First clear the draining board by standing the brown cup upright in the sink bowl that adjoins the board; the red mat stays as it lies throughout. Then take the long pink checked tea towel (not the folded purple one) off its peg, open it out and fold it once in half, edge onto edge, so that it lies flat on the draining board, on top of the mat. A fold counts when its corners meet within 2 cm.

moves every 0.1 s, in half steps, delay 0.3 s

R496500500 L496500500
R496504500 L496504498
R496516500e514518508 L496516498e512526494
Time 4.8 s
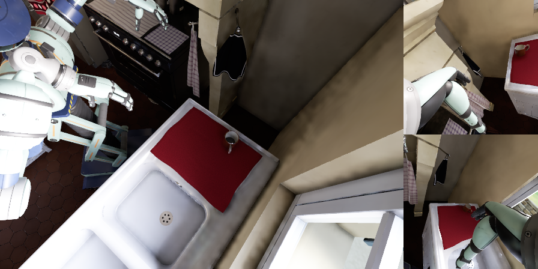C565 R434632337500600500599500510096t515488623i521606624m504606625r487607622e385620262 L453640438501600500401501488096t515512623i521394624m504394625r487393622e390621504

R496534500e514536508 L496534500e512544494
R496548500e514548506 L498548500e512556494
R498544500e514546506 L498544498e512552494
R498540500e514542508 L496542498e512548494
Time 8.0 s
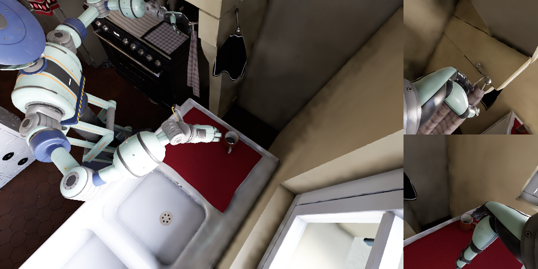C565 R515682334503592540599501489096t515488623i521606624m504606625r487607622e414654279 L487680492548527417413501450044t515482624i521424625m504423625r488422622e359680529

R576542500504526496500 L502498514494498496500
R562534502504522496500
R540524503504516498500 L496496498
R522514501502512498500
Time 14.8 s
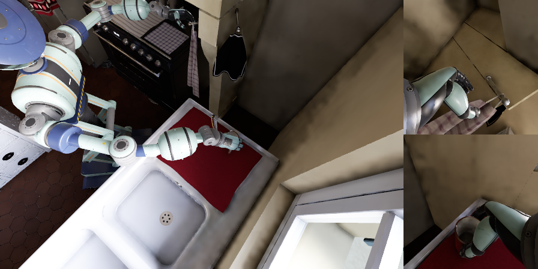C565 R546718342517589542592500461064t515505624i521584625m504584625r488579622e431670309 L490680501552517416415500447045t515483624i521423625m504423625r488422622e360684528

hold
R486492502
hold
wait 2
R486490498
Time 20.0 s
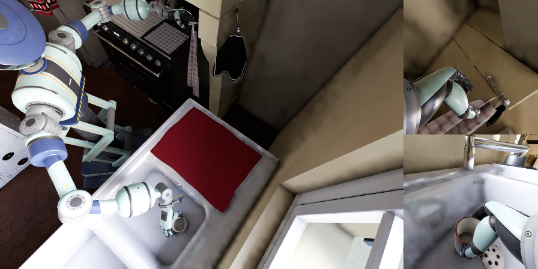C565 R481759245542589482462500407064t515505625i521584626m504584626r488579622e398676262 L490680500552517416415500447045t515483624i521423625m504423625r488422622e360684528

R496496500
hold
hold
R496500500
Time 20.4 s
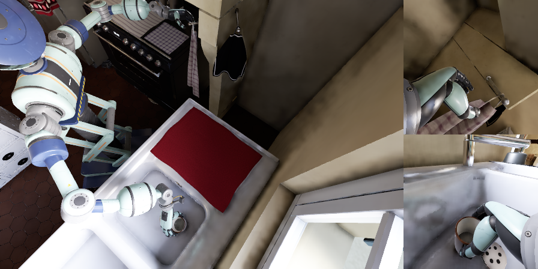C565 R481761245542589482462500407064t515505625i521584626m504584626r488579622e398676262 L490680500552517416415500447045t515483624i521423625m504423625r488422622e360684528

R496506500
R496508500
R496508500
R496508500
R496508500
R496494500 L496498498
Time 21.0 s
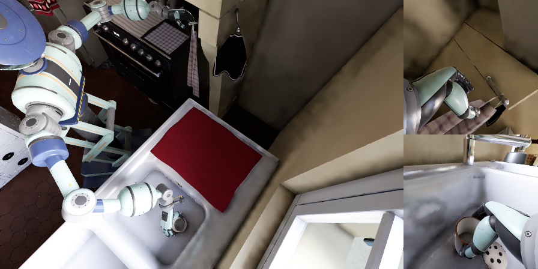C565 R481762245542589482462500407064t515505625i521584626m504584626r488579622e399677262 L490680500552517416415500447045t515483624i521423625m504423625r488422622e360684528

R494492500
hold
hold
hold
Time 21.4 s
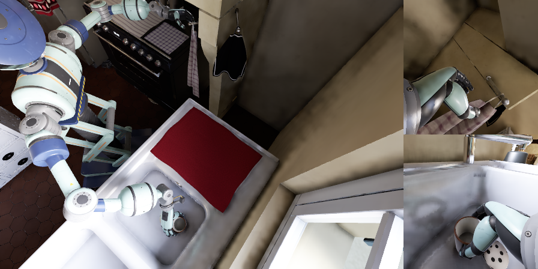C565 R481763246542589482462500407064t515505625i521584626m504584626r488579622e399678263 L490680500552517416415500447045t515483624i521423625m504423625r488422622e360684528

hold
Rt501510500i500495500m500496499
Rt500502500i500499500m500499500
Rt500499500i500501500m500501500
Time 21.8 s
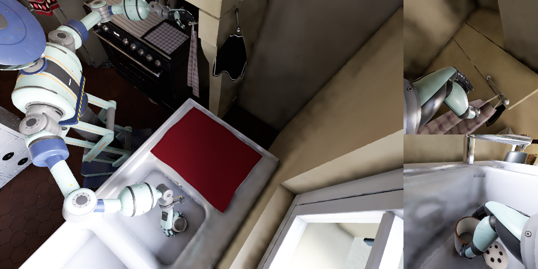C565 R481763245542589482462500407064t515505625i521584626m504584626r488579622e399677262 L490680500552517416415500447045t515483624i521423625m504423625r488422622e360684528

Rr500501500
Rt500499500i500501500m500501500r500502500
Ri500501500m500501500
Rt500497500i500504500m500504500r500504500
Rt500492500i500509500m500510500r500510500
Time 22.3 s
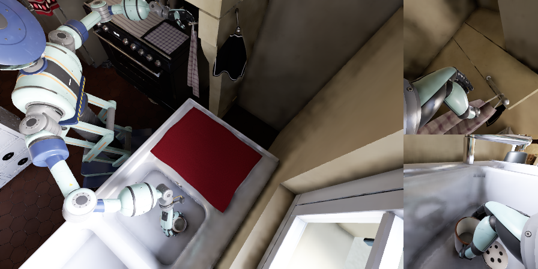C565 R481763245542589482462500407067t515503624i521586626m504585626r488580622e399677262 L490680500552517416415500447045t515483624i521423625m504423625r488422622e360684528

Rt500489500i500511500m500513500r500515500
Rt500491499m500512499r500514500
Rt500496499i500506499r500511500
Rt501500500i500504500
